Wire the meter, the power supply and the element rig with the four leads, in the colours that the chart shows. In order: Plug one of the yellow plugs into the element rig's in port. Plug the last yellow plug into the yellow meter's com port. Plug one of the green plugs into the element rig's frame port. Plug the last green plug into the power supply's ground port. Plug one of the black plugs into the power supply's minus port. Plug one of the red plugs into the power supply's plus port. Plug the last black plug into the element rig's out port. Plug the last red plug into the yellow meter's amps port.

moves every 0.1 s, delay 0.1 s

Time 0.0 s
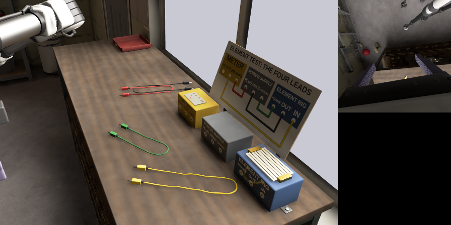C533 R418607366500600500448500585110e435556455

hold
B505499500
B517497500
B533495500
B546494501
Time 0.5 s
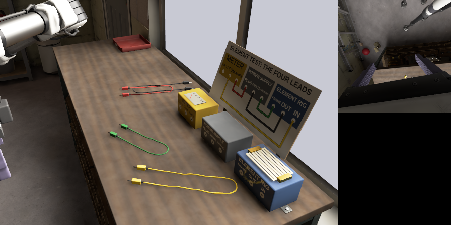C533 R421606368500600500448500585110e437556456

B552493501
B552492501
B545493500
B532495500
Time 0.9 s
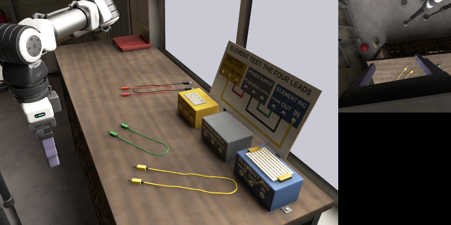C533 R443607377500600500447500585110e457556465

B516498500
hold
hold
hold
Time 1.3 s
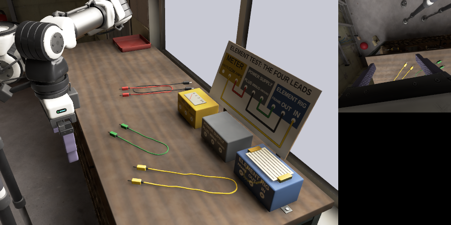C533 R448607380500600500448500585110e465556468

hold
hold
hold
R508508507500500500460e505513507
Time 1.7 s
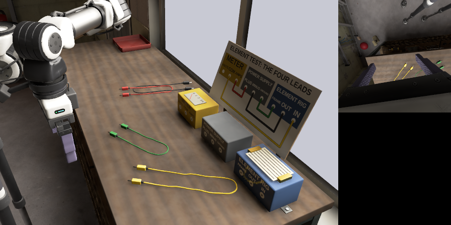C533 R448607380500600500448500585110e465556468

R518517516500501501460e507522518
R525527524498505504460
R528533528496510507500
R531537531495516512460
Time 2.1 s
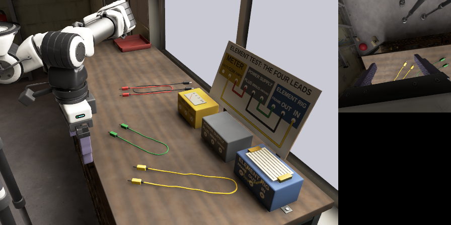C533 R456615387496600498452500588096e467565475

R533538533494520515460
R533538533495522517462e498547528
R533537533496524518500
R532536535498524519500e500529506
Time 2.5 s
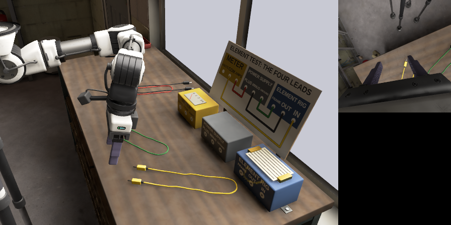C533 R470631401472596495481499598063e468586491

R531537537499523519500
R532536538501521516500
R531535537502517513500
R525531531501511508500
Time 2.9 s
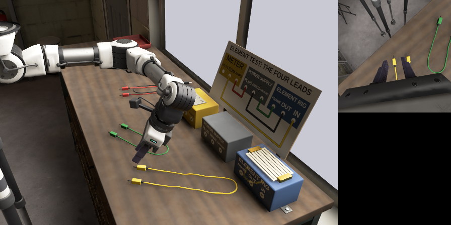C533 R484647417447585507513500599036e468599491

R516527523501505503500
R507519514e503460500
R500511505e504456499
R500503502e501482500
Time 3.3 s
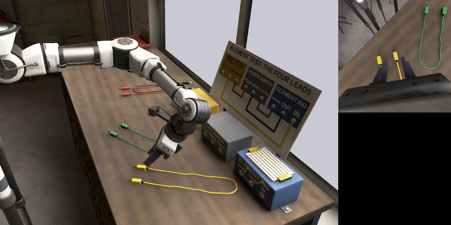C533 R490657426443582512520500598036e468598490

hold
hold
hold
hold
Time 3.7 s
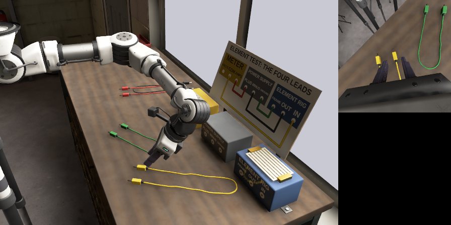C533 R489658426444582511520500598036e468593490

hold
R496507502500499500500
R491514504500497500500
R489518504500497500500
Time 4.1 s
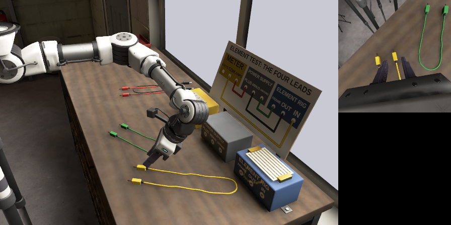C533 R488660427444582511519500598036e468594491

R488518503500498500500
R491514501
R493509500
R496506499
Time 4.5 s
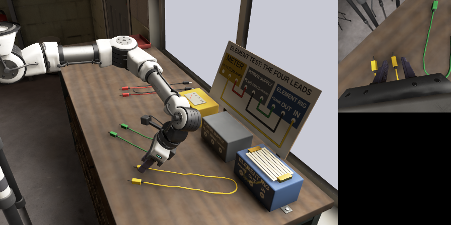C533 R484667428443582509516500599036e466598494

hold
R500501500
R500500500500500500464
hold
R500500500
hold
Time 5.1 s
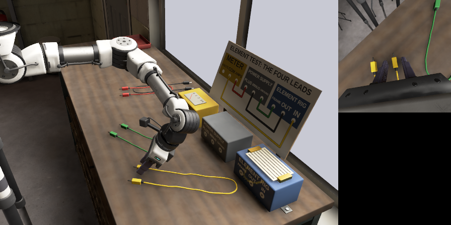C533 R483668427443582509516500599036e466599495

hold
hold
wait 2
R500499500
R500494501
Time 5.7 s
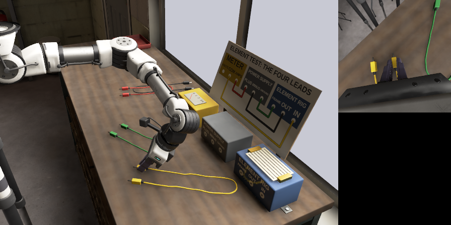C533 R483668427443582509516500599012e466599495

R500488501e499490503
R500481501e501486503
R500476500e499486503
R500475500
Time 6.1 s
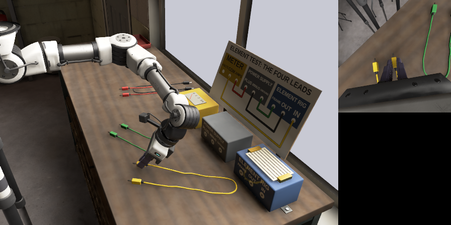C533 R483663428443582509516500599012e466595495

R500477500
R500487500
hold
R500500500
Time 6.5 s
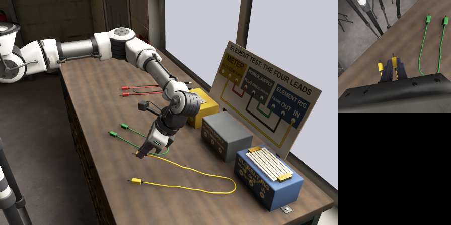C533 R483654428444582509516500599012e466591496

hold
R501499499
R509494493
R518487486500502500500e508491478
R528484481500512500500e513478457
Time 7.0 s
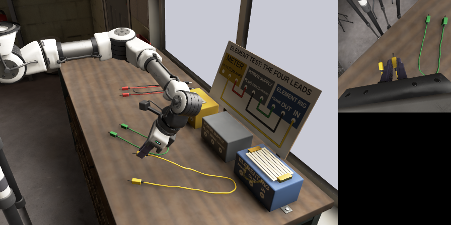C533 R484653427443582509516500599012e466591494

R536485480500524500500e514470438
R539490479500535500500e510469425
R538495480500541499500e504477426
R536497481500544498500e500490437
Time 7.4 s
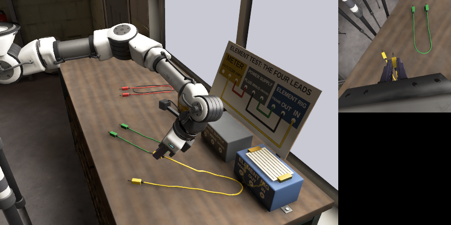C533 R498647418448581526546501589012e472581470

R534499483500545499500e497499451
R534501484500546499500e496500462
R534502484500546499500e496499472
R534503482500545499500e496497478
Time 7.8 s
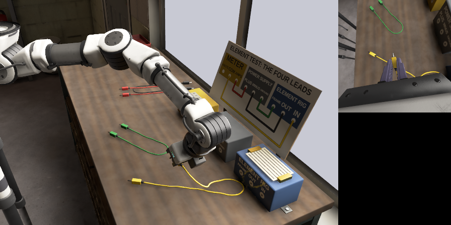C533 R513647411475582552591501542012e471579448

R534505481500545499500e497496486
R535507479500546499500e499499495
R535509478500546499500e500499502
R534511476500545500500e500499506
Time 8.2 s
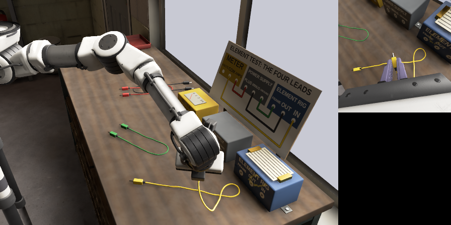C533 R528648402513582556597500477012e470578441

R534513475499545500500e502500509
R536519474499543500500e503507508
R537523476499539499500e504513505
R535522484500527499500
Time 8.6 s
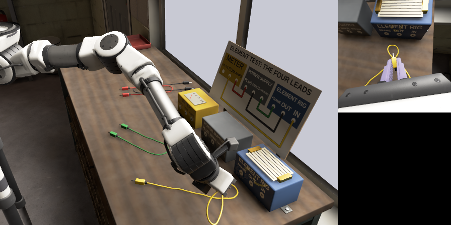C533 R543654392543582537564501423012e470579442

R531517493500514499500
R523511499499506499500
R515506503
R509502505
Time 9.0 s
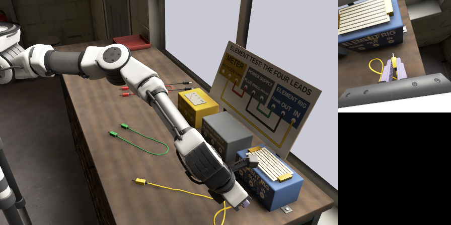C533 R556661388552582525542500409012e471587440

R506501504
R504500502
hold
hold
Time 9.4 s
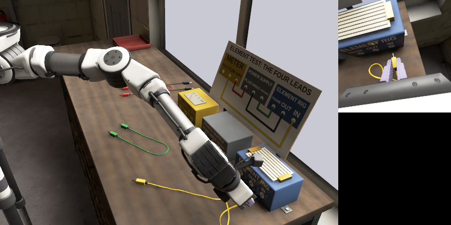C533 R559662389553582524542500409012e471588441

hold
R503500501
R506500502
R506500503
R505500503
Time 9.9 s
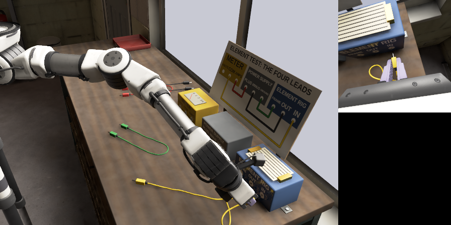C533 R560661389553582524542500409012e471589440

R505499503
R505499502
R504500501
R504500501
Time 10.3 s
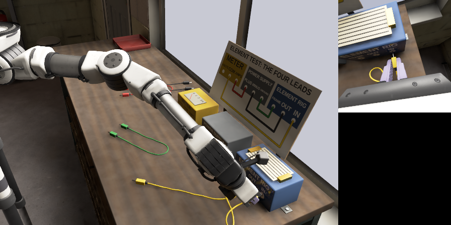C533 R562661391553582524542500409012e471590439

R504499501
R504499502
R504499502
R505498503
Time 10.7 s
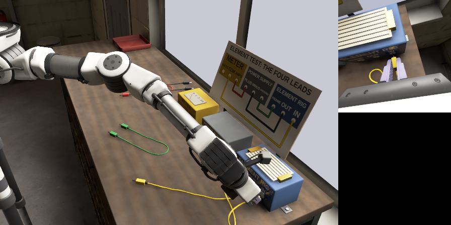C533 R563661391552582524542500409012e470591439

hold
hold
hold
hold
R505498502
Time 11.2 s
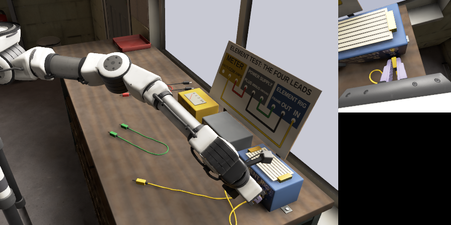C533 R564661392552582524542500409012e470591439

R508498504
R509498504
R510498505
R510499505
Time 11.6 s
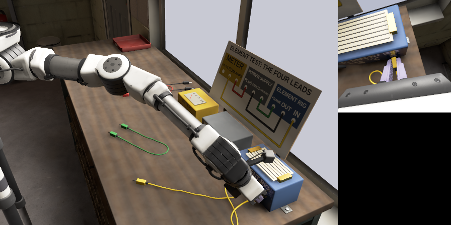C533 R565661392551583524542500409012e470593437

hold
R504499503
R502499502
R500499501
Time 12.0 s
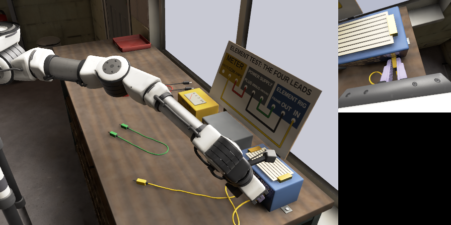C533 R566662393552582524542500409012e470593437

R499498500
hold
hold
R499498500500499500520
hold
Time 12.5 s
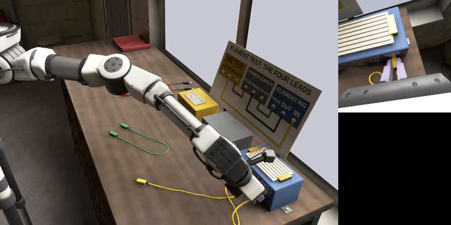C533 R566662393552582524541500409012e470592438

hold
hold
hold
hold
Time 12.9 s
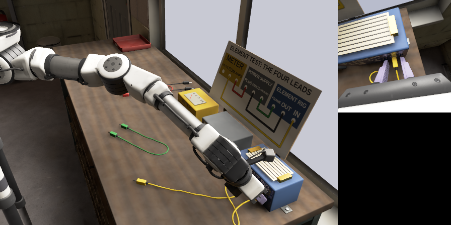C533 R566661393552582524542499409032e470592438

R499499500
R493492498e501488504
R486483497500499500504e502479508
R474477501500490500500e500474510
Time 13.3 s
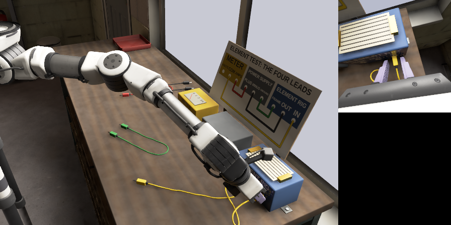C533 R564659392552582524542500409032e470590439

R464477507500479501500e499478505
R461482512500469501500e497485496
R461488515501462500500e496494486
R461493515501458500500e496502482
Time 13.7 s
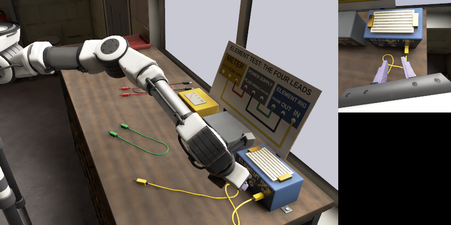C533 R549650396541582540570499429036e470581441

R462496513500456501500e495507482
R463498511500456501500
R465499510500456501500
R465501509500456501500
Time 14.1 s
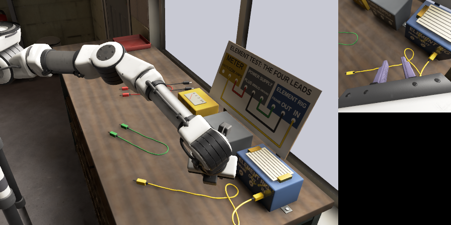C533 R533648401509582556599499485036e469583435

R464502509501456501500
R464502508501456501500e503506510
R465502508500456501500e506498521
R465502508500456500500e508493534
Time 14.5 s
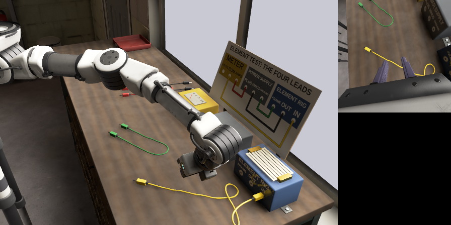C533 R518649404473582551588500547036e469587436

R463504508500457500500e509494547
R461507507500458501500e506495556
R461510506499462501500e503496558
R465513507499475501500
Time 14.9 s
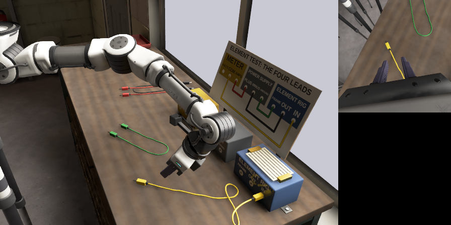C533 R504651407451582530551499586036e472584454

R472514507499489501500
R483513504
R491509501
R497505500
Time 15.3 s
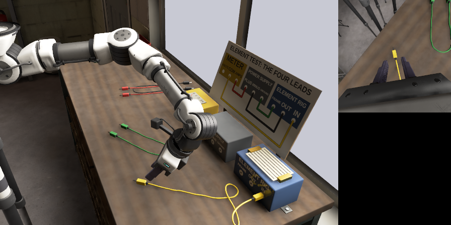C533 R492657410445582517530500595036e472584469

R499502500
hold
hold
R495506502500499500500
R489513504500498500500
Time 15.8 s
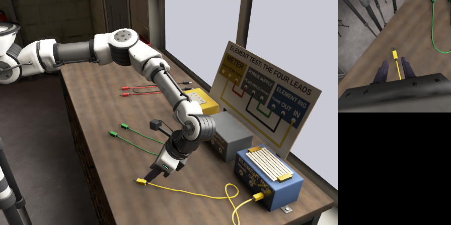C533 R491658410445582517530500595036e472585470

R487518504500498500500
R488518503e500506506
R491515503500499500500e500503504
R494510502
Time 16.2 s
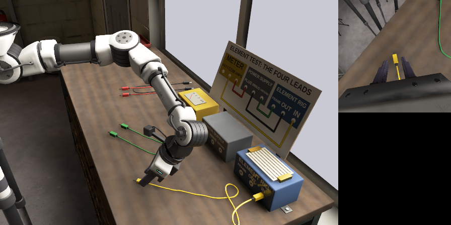C533 R486664411445582516528500596036e472587474

R495506502
R497504501
R499502501
hold
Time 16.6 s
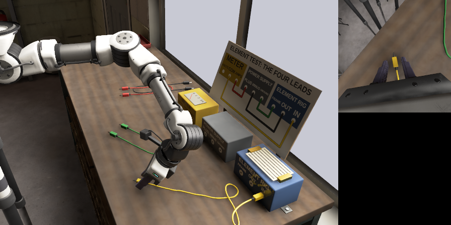C533 R484667412445582515527500596036e472588475

R500500500500500500464
hold
hold
hold
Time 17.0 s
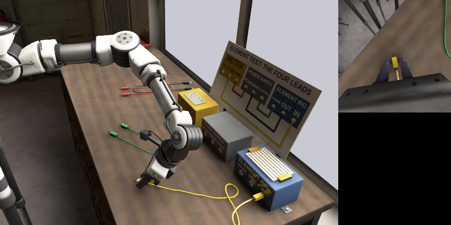C533 R484668412445582515527500596021e472588475

hold
hold
R500499500
R500495500
R500490501
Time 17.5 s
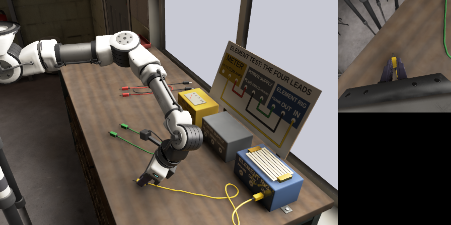C533 R484667412445582515527500596012e472588475

R501482501
R502476500
R502474500e498483501
R501476500
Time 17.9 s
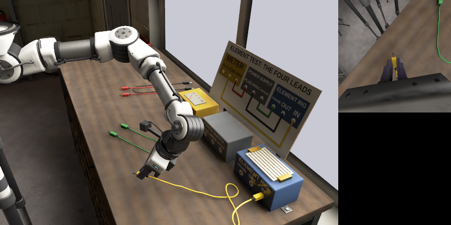C533 R485659412445582515527500596012e471585476

R500485500
R500495500
hold
R500500500
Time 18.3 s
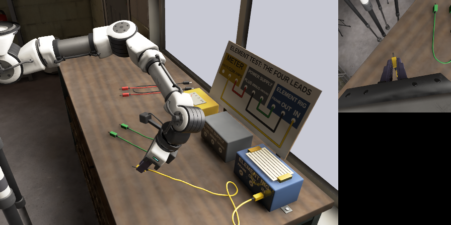C533 R485654412445582515527500596012e471581477

R499498501
R498490506
R496482515500502500500
R493478532500510501500e491480522
